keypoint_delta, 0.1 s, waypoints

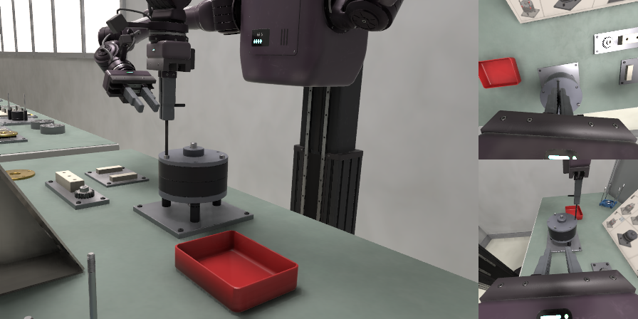R -205 101 960, 57 47 -67, -76 0 -65, 28. L -125 89 748, -1 100 -1, -44 1 90, 5. Base. Camera 293, 1 22 98, 100 -4 0

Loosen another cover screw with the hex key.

R500502500501497499501497499 L500500500501500495500500505 B500501500
